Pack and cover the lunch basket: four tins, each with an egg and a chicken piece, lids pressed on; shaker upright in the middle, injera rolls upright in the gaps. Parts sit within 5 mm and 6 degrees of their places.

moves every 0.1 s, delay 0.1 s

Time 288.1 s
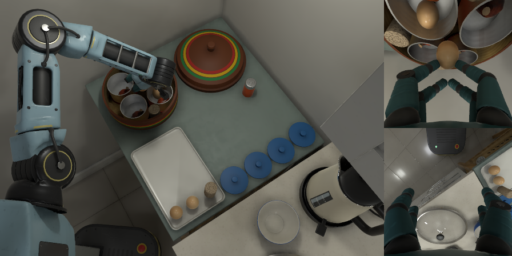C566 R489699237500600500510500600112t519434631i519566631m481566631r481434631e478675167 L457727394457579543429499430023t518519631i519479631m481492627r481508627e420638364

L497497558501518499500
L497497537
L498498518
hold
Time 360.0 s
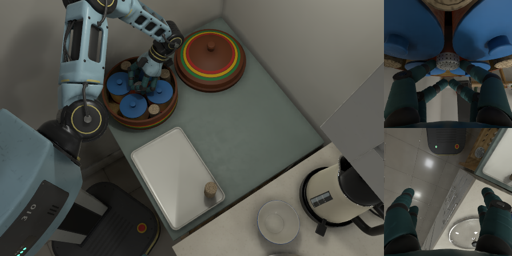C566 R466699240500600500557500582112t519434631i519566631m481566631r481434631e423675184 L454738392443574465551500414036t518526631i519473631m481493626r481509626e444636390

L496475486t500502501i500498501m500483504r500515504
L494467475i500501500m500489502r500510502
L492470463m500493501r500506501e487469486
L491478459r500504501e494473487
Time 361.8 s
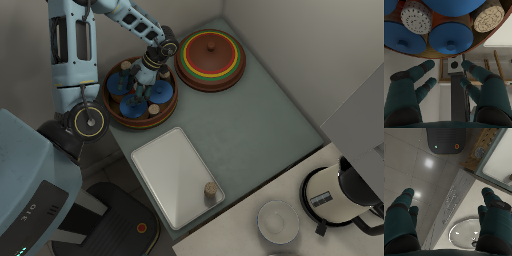C566 R466699240500600500557500582112t519434631i519566631m481566631r481434631e423675184 L451726377443574465552500414045t518530631i519470631m481470631r481530631e439623384

hold
B501499503
B505494513
B510488528
B515482542
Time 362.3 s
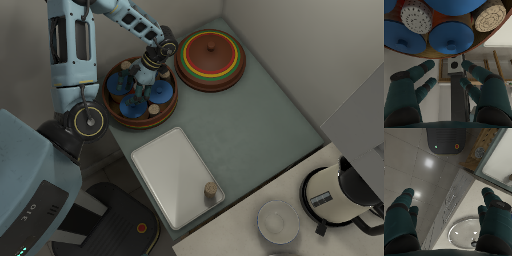C566 R467699240500600500556500583112t519434631i519566631m481566631r481434631e424675184 L450726377443574464553499415045t518530631i519470631m481470631r481530631e438623384

B519477554
B523473564
B526471571
B527469574
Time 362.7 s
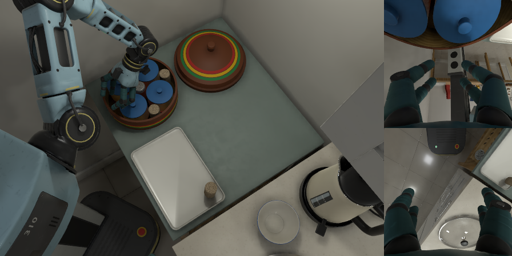C566 R474699239500600500543500590112t519434631i519566631m481566631r481434631e441675178 L437726373449574456565500424045t518530631i519470631m481470631r481530631e424623378

B527469575
B526470572
B524473566
B521476557
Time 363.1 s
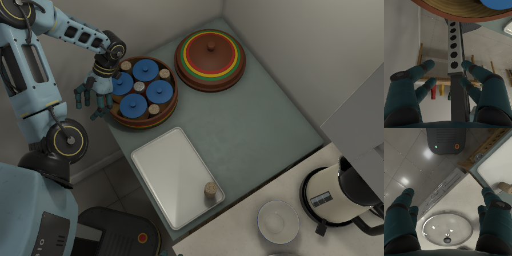C566 R485699241500600500523500597112t519434631i519566631m481566631r481434631e466675174 L420726363460574446580500440045t518530631i519470631m481470631r481530631e406623366

B517481546
B512486533
B506493518
hold
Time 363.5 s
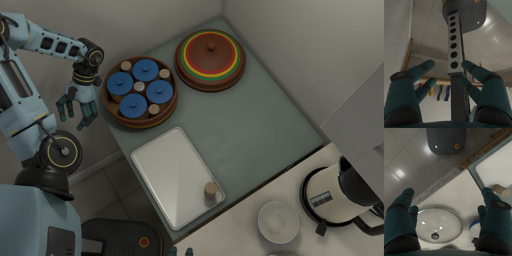C566 R492699243500600500509500600112t519434631i519566631m481566631r481434631e482675174 L411726355468574441587500451045t518530631i519470631m481470631r481530631e396623356

hold
hold
hold
hold
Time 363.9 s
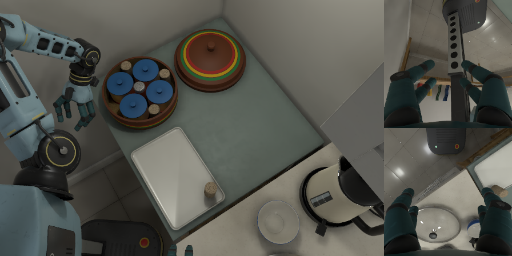C566 R492699244500600500508500600112t519434631i519566631m481566631r481434631e483675175 L409726355468574441588499452045t518530631i519470631m481470631r481530631e395623355

hold
hold
hold
L514498492501501499500
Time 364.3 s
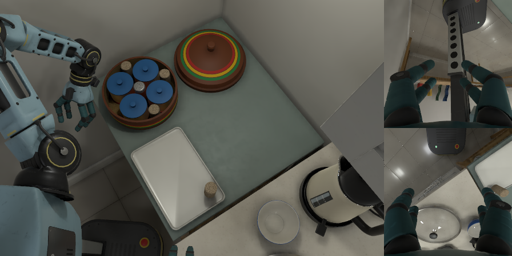C566 R492699244500600500508500600112t519434631i519566631m481566631r481434631e483675174 L410726355468574441588500452045t518530631i519470631m481470631r481530631e395623355

L532495483502502499500
L552492473503503499500
L565491467504504498500
L572490463504505497500e518509515
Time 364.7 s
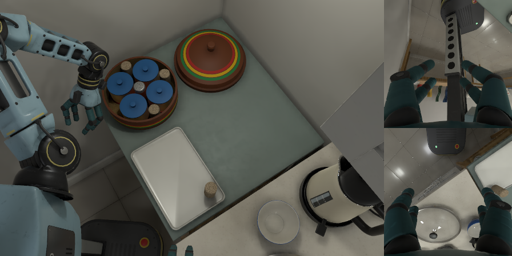C566 R492699244500600500508500600112t519434631i519566631m481566631r481434631e483675174 L418725351467576443587500450045t518530631i519470631m481470631r481530631e398622356

L574490462505506496500
L574489462505506495500
L573489462505506495500
L574489461505506495500
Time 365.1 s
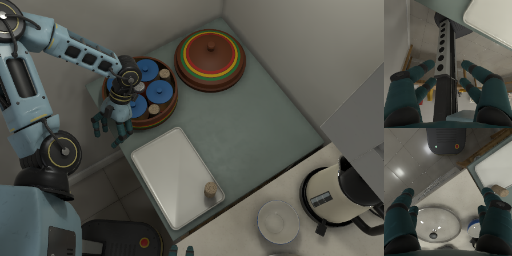C566 R492699244500600500508500600112t519434631i519566631m481566631r481434631e483675174 L443722339466580450583501444045t518530631i519470631m481470631r481530631e405626362

L574489461505506495500
L575489461505507494500
L575489461505506494500
L575490461505506494500
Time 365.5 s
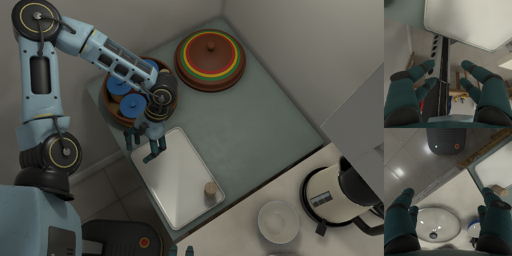C566 R492699244500600500508500600112t519434631i519566631m481566631r481434631e483675174 L465719328465584458579501438045t518530631i519470631m481470631r481530631e421638370

L575490461505505494500
L575490461504505494500e576575483
L573489462504505495500e577563470
L565490466503504496500
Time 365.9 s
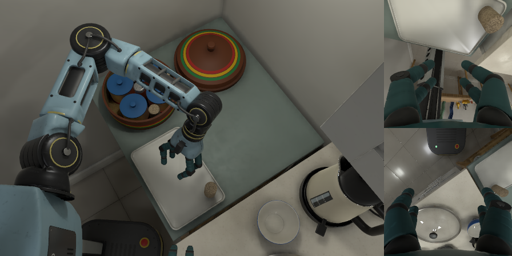C566 R492699244500600500508500600112t519434631i519566631m481566631r481434631e483675174 L490716316467588465573501432045t518530631i519470631m481470631r481530631e444662371

L552492471503503497500
L532495481
hold
L504499497501500498500
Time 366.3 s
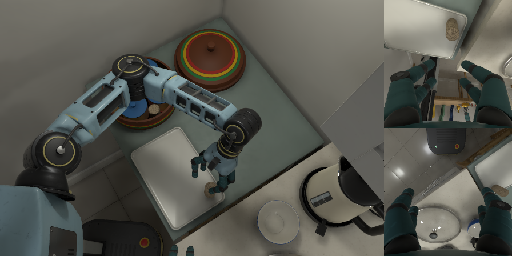C566 R493699244500600500508500600112t519434631i519566631m481566631r481434631e483675174 L512713304468590470570501429045t518530631i519470631m481470631r481530631e464674360

hold
L499499499
hold
L499507498
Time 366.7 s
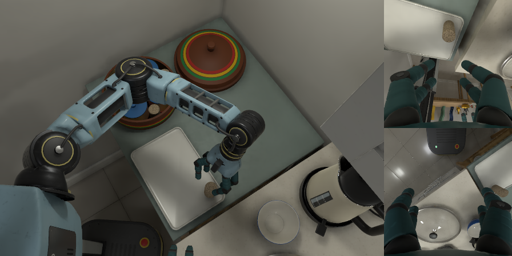C566 R492699244500600500508500600112t519434631i519566631m481566631r481434631e483675175 L513713304470591470570500429045t518530631i519470631m481470631r481530631e465675359

L499522498
L499535499
L499541499
L499535499
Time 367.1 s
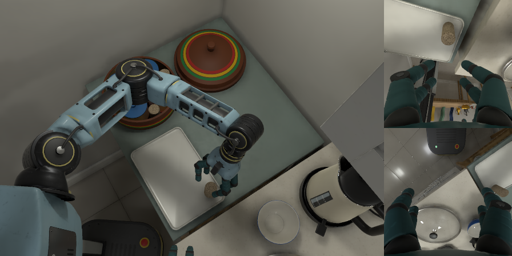C566 R492699244500600500508500600112t519434631i519566631m481566631r481434631e483675174 L513718304470591470570500429045t518530631i519470631m481470631r481530631e464676359

L499521499
hold
hold
hold
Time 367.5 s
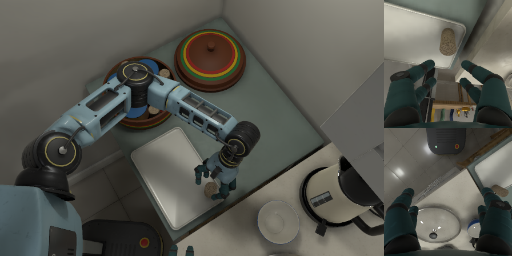C566 R492699244500600500508500600112t519434631i519566631m481566631r481434631e483675174 L513727304470591470570500428045t518530631i519470631m481470631r481530631e464679358

hold
hold
L497516496
L494530494
L494536494
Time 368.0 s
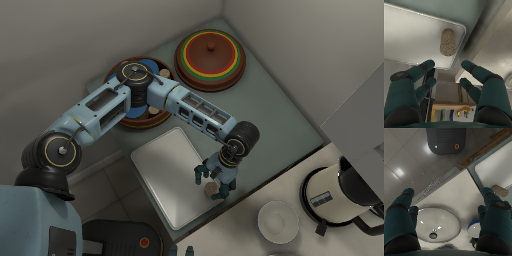C566 R492699244500600500508500600112t519434631i519566631m481566631r481434631e483675175 L513728304470591471570500429045t518530631i519470631m481470631r481530631e464679358

L496529496
L497517498
L498508499
hold
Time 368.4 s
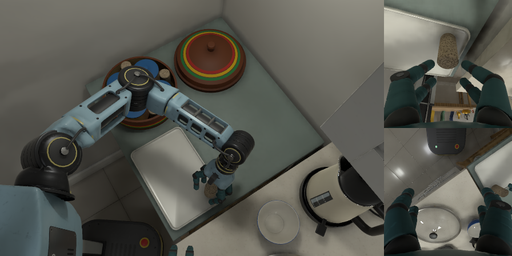C566 R492699244500600500508500600112t519434631i519566631m481566631r481434631e483675175 L512739302469590470570500428045t518530631i519470631m481470631r481530631e463682357

hold
hold
Lt500494500i500506500m500506500r500494500
L499500499t500488500i500512500m500512500r500488500
Lt500488500i500512500m500512500r500488500
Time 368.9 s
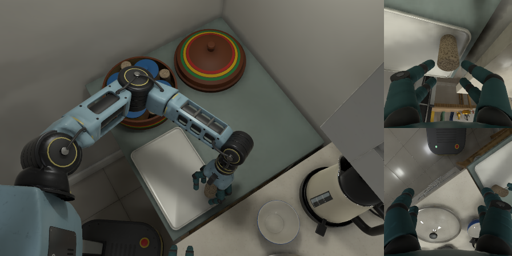C566 R492699244500600500508500600112t519434631i519566631m481566631r481434631e483675175 L512740302470591470570500429044t518530631i519470631m481470631r481530631e463682357

Lt500498499i500504499m500503499r500497499
Lt500495498i500510497m500505498r500495498
Lt500491496i500517494m500510496r500490496
Lt500490496r500489496
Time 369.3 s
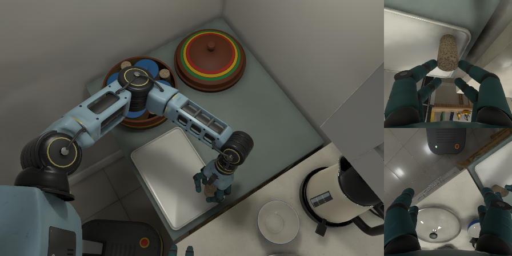C566 R492699244500600500508500600112t519434631i519566631m481566631r481434631e483675175 L512740302470591471570500429034t518524632i519474632m481480630r481520631e463682357

Lt500487496i500519494m500510496r500490496
L499493499m500506498r500494498
L499483499m500503499
L497466501r500499500
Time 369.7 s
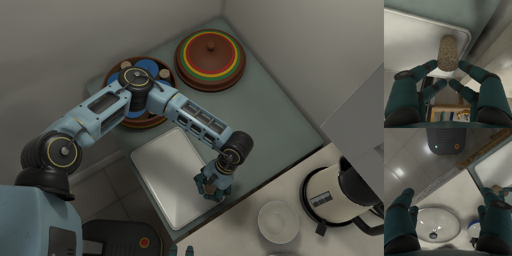C566 R492699244500600500508500600112t519434631i519566631m481566631r481434631e483675175 L512740302470591471570500429032t518524630i519476631m481492626r481508626e463682357

L492449506500501500500
L479444517500502500500
L463452532500503500500
L448468545500504501500
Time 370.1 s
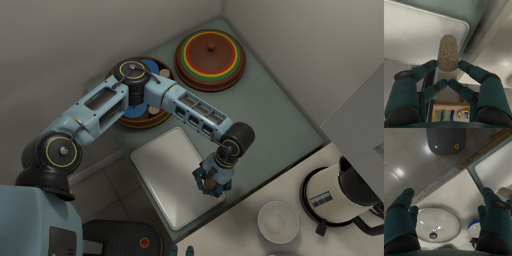C566 R492699244500600500508500600112t519434631i519566631m481566631r481434631e483675174 L511728304470591471570500428032t518524630i519476631m481492626r481508626e461677361

L440483553500505501500
L436492556500506502500
L436496556500506502500
L436498556500506501500e438432499
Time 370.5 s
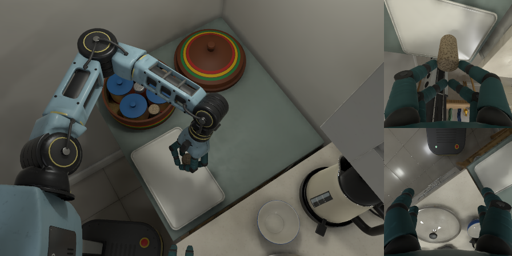C566 R492699244500600500508500600112t519434631i519566631m481566631r481434631e483675174 L492718321469591472566499425032t518524630i519476631m481492626r481508626e441659372

L436498556500506501500
L436499557500506501500
L435499557500506501500
L435499558500506501500
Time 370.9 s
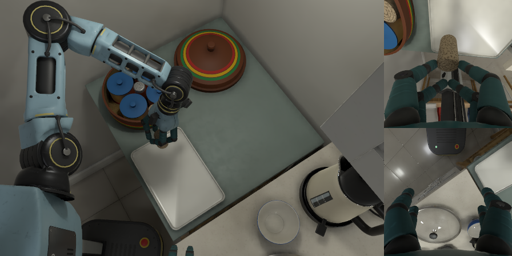C566 R492699244500600500508500600112t519434631i519566631m481566631r481434631e483675174 L472718340467591474561499421032t518524630i519475631m481492626r481508626e421637370

L435499557501505501500
L436498557501505501500
L435498557501505501500e469485479
L440499553501505501500
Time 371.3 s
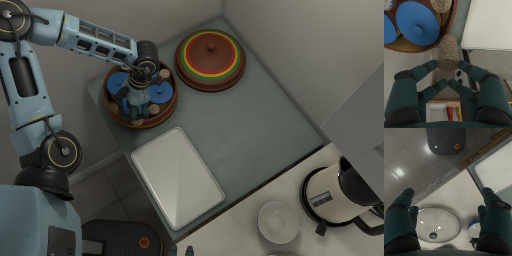C566 R492699244500600500508500600112t519434631i519566631m481566631r481434631e483675174 L451718360466591476556499417032t518524630i519475631m481492626r481508626e407626362

L447499545
L461499533
L477499519
hold
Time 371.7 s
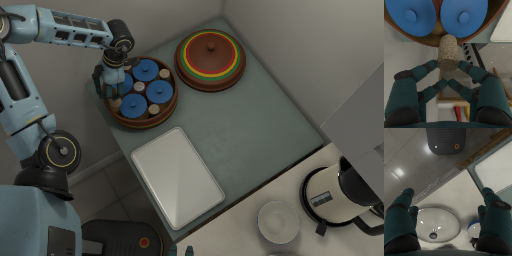C566 R492699244500600500508500600112t519434631i519566631m481566631r481434631e483675174 L433718376465591477553499415032t518524630i519475631m481492626r481508626e399623357

hold
L498499499501501500500
L499499499
hold
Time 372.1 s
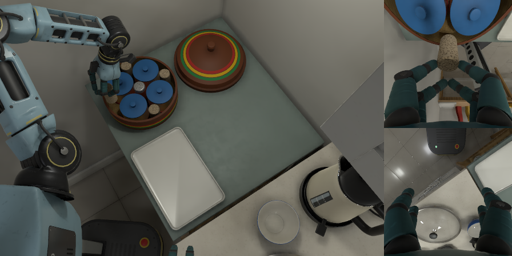C566 R492699244500600500508500600112t519434631i519566631m481566631r481434631e483675174 L431718378464591478552500415032t518524630i519475631m481492626r481508626e399623357

L499501500
L499512500
L499525501
L499537501
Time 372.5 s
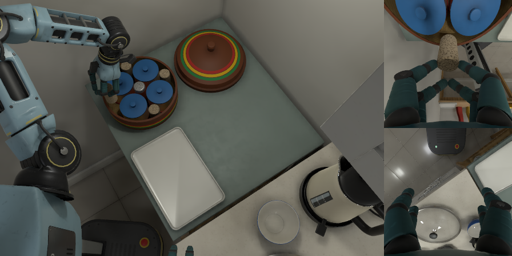C566 R492699244500600500508500600112t519434631i519566631m481566631r481434631e483675174 L431719378464591478552500415032t518524630i519475631m481492626r481508626e399623357

L499542500500500500500
L499539499
L498533499
L498524498
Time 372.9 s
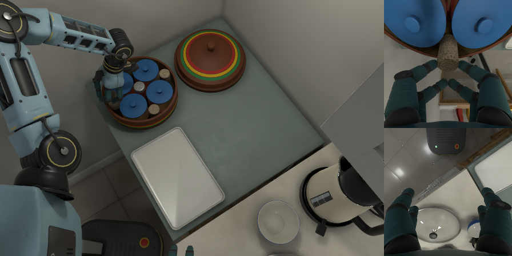C566 R492699244500600500508500600112t519434631i519566631m481566631r481434631e483675174 L431730379464590478552500415032t518524630i519475631m481492626r481508626e404629362

L499517499
L499509499t501488497
hold
hold
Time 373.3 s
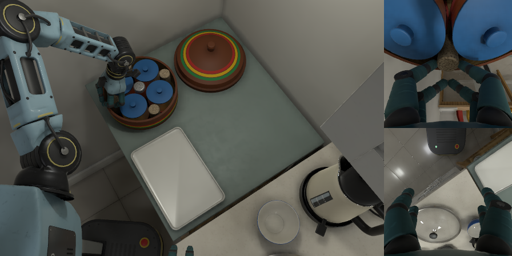C566 R492699244500600500508500600112t519434631i519566631m481566631r481434631e483675174 L431739379464590478552500415032t518524630i519475631m481492626r481508626e407632365

hold
Lt500491498i500515495
L499498499t500497500i500505499
L499497499t500501500i500499500m500499500r500501500
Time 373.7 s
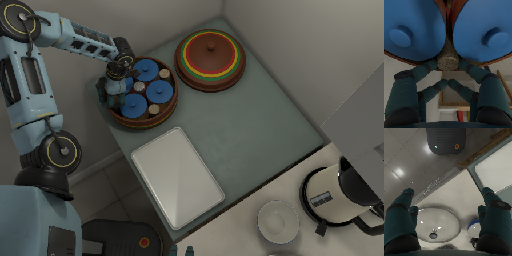C566 R492699244500600500508500600112t519434631i519566631m481566631r481434631e483675174 L431740379464591478552500415032t519524631i519475631m481492626r481508626e407632365

L499496499t500503500i500497500m500497501r500503501
L500493499t500505500i500495500m500494501r500506501
L502487501500499500500t500506500i500494500m500485503r500515503e494499498
L512476507500495500500t500502500i500498500m500484504r500516504
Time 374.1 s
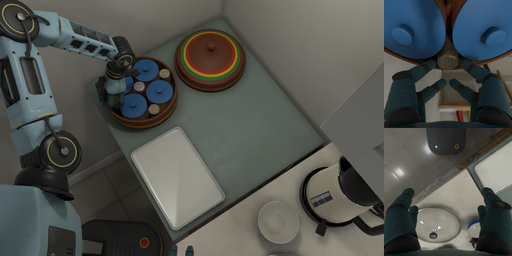C566 R492699244500600500508500600112t519434631i519566631m481566631r481434631e483675174 L431738379464591478552500415041t519528631i519471631m481488627r481512627e407631365

L524467516500487500500m500486503r500514503
L540468526500471500500m500491502
L553475534500456500500i500501500r500505501
L559484537500446499500
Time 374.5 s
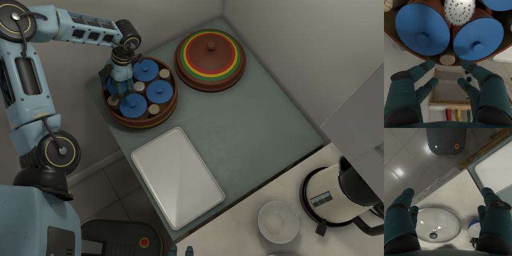C566 R492699244500600500508500600112t519434631i519566631m481566631r481434631e483675174 L440728384469591472568501427043t519530631i519470631m481473631r481527630e406631365

L558491537500441499500
L554494534500439499500m500499500
L550495532500438499500r500501500
L548496530500438499500
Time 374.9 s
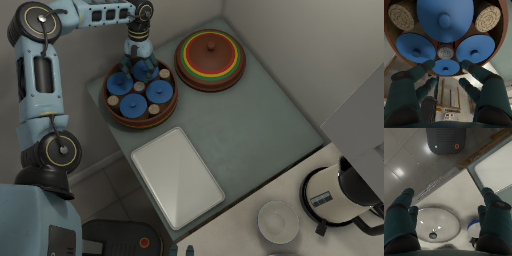C566 R492699244500600500508500600112t519434631i519566631m481566631r481434631e483675174 L460725396493590458599500485043t519529631i519470631m481471631r481529631e415639370

L547496529501438500500e511514505
L546496528501438500500
L547496528501438499500
L547496529501438499500
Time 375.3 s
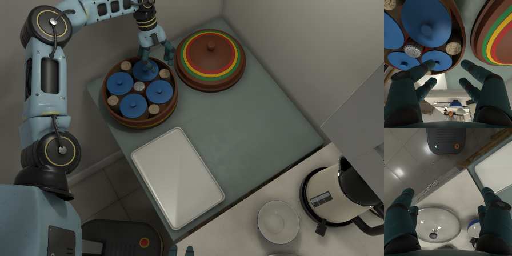C566 R492699244500600500508500600112t519434631i519566631m481566631r481434631e483675174 L477724406521591464585501553043t519529631i519470631m481471631r481529631e420644371

L548496529501438499500
L550495529501438499500
L553496530501438499500
L558495532501438498500
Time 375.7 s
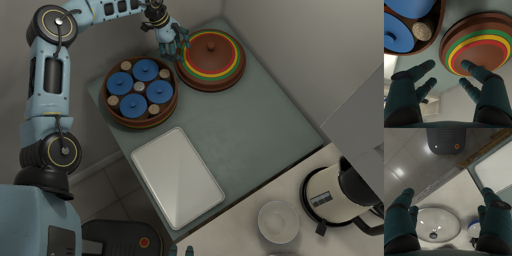C566 R492699244500600500508500600112t519434631i519566631m481566631r481434631e483675174 L494723417539591487530501596043t519529631i519470631m481471631r481529631e423644372

L562495534501440498500
L559495532501449498500
L549496528501459498500
L529498519501473498500
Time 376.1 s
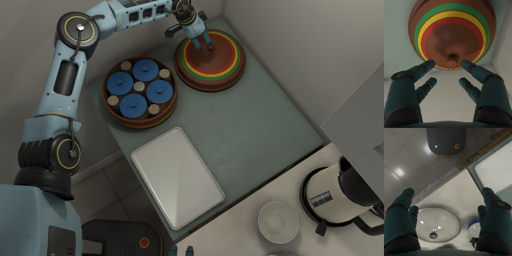C566 R492699244500600500508500600112t519434631i519566631m481566631r481434631e483675174 L512722427539591511473501596043t519529631i519470631m481471631r481529631e434650372

L512499510
L502500503
L499499500
hold
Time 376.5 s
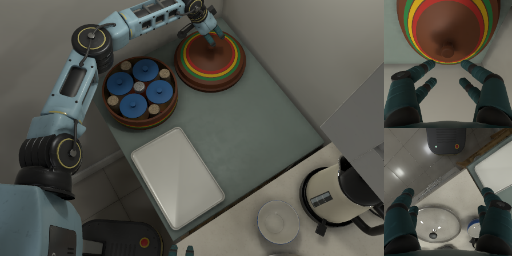C566 R492699244500600500508500600112t519434631i519566631m481566631r481434631e483675174 L520722432537591520451501587043t519529631i519470631m481471631r481529631e441660372

L499499499501500500500
hold
hold
hold
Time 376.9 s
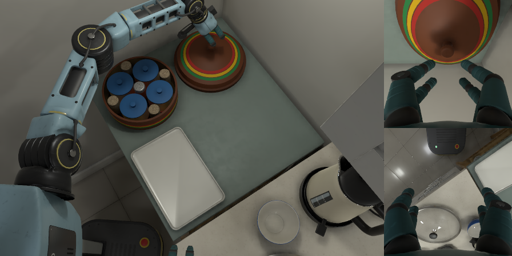C566 R492699244500600500508500600112t519434631i519566631m481566631r481434631e483675174 L520722432537591521451500587043t519529631i519470631m481471631r481529631e441660372

hold
hold
L497498498
hold
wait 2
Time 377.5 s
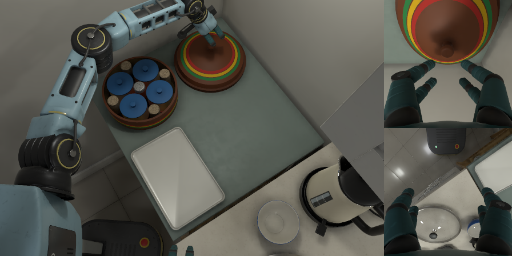C566 R492699244500600500508500600112t519434631i519566631m481566631r481434631e483675174 L520721432537591521451500587043t519529631i519470631m481471631r481529631e441660372

hold
L502510500t499502500i500498500m500498500r500502500
L505522501
L506530501
L505531501
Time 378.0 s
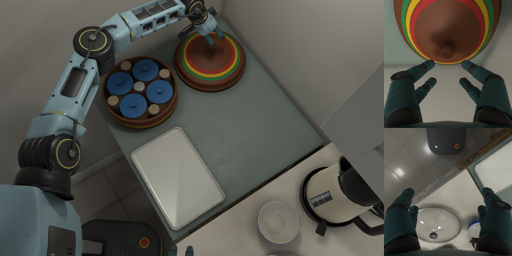C566 R492699244500600500508500600112t519434631i519566631m481566631r481434631e483675174 L520723432537591521451500587044t519530631i519470631m481470631r481530631e443663371

L503525500
L501518499
L499510498
hold
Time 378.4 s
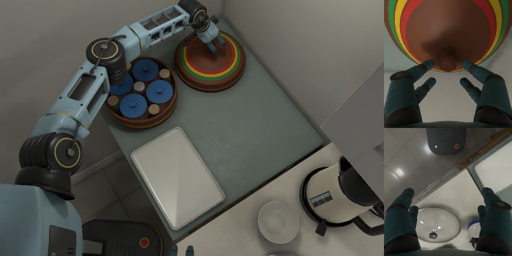C566 R492699244500600500508500600112t519434631i519566631m481566631r481434631e483675174 L522734433537591520451501587046t518531631i519469631m481469631r481531631e448669369

hold
hold
hold
L498499498t500488500i500512500m500511500r500488500
hold
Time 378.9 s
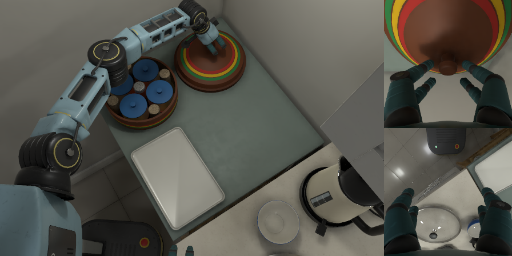C566 R492699244500600500508500600112t519434631i519566631m481566631r481434631e483675174 L522735433537591521451500587046t518531631i519469631m481469631r481531631e448670368

L498499499t500488500i500512500m500512500r500488500
Lt500490500i500512500m500512500r500489500
Lt500495498i500509497m500507498r500492497
Lt500489495i500520491m500516493r500484493
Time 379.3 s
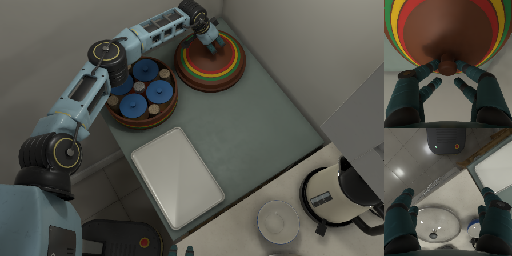C566 R492699244500600500508500600112t519434631i519566631m481566631r481434631e483675174 L522735433537591521451500587022t518518632i519480632m481482631r481518631e448670368

Lt500488494i500520490m500514492r500485492
L498498498t500492496i500513494m500505497r500494497
Lr500500499
Lt500492497r500501500
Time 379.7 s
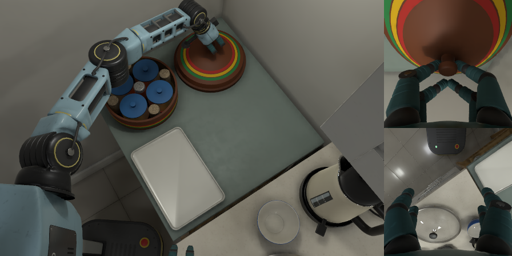C566 R492699244500600500508500600112t519434631i519566631m481566631r481434631e483675174 L522736433537591521451500587019t518518630i519483630m481493626r481506626e448670368

hold
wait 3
L498497497
hold
hold
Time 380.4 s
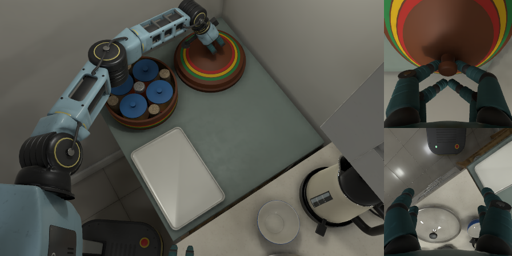C566 R492699244500600500508500600112t519434631i519566631m481566631r481434631e483675174 L522736433537591521451500587019t518518630i519482630m481492626r481507626e448670368

hold
L498497498t500496499i500507498
Lt500501500i500499500m500499500
Lt500502500i500498500m500498500r500502500
Lt500504500i500496500m500496501r500505501
Lt500510500i500490500m500486503r500515503
Lt500513501i500488500m500482504r500518504
